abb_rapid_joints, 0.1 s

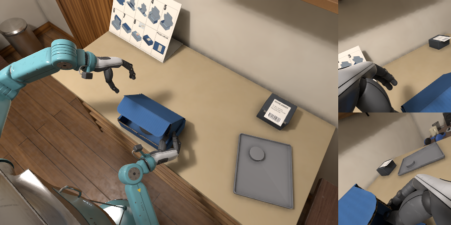R joints 21 3 -56 106 -53 -80 152, 511 -12 100, 86 43 -26, 40 -90 -16, 0, tips 17 36 125, 22 49 125, 6 51 125. L joints 64 60 -41 118 67 -72 53, 519 224 233, 3 -38 -93, -100 4 -5, 65, tips 15 -7 125, 21 -87 125, 4 -87 125. Torso joints 291. Base. Camera 257 -188 833, 39 30 -87, 62 -79 1
T_ROB_R: MoveAbsJ [21.4,3.0,-55.9,106.5,-52.8,-80.5,152.4], vmax, fine, tool0;
T_ROB_R: g_MoveTo 0.0;
T_ROB_R: Set_thumb [16.8,35.6,124.7];
T_ROB_R: Set_index [22.4,48.6,125.1];
T_ROB_R: Set_middle [5.6,51.1,125.2];
T_ROB_L: MoveAbsJ [64.0,59.8,-41.3,117.6,67.1,-71.5,52.9], vmax, fine, tool0;
T_ROB_L: g_MoveTo 64.7;
T_ROB_L: Set_thumb [14.7,-7.1,124.5];
T_ROB_L: Set_index [20.8,-86.9,125.4];
T_ROB_L: Set_middle [4.3,-86.8,125.2];
Set_torso [291.1];
Set_base [0.0,0.0,0.0];

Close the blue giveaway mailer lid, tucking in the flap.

T_ROB_R: MoveAbsJ [21.4,3.1,-55.6,106.4,-51.8,-80.4,152.0], vmax, fine, tool0;
T_ROB_R: Set_thumb [20.3,54.7,118.2];
T_ROB_R: Set_index [20.1,38.4,121.1];
T_ROB_R: Set_middle [5.2,42.5,120.7];
T_ROB_L: MoveAbsJ [74.2,48.0,-48.6,117.7,63.7,-86.2,49.0], vmax, fine, tool0;
T_ROB_L: g_MoveTo 65.3;
T_ROB_L: Set_thumb [14.7,-7.0,124.5];
Set_base [-0.1,0.1,0.0];
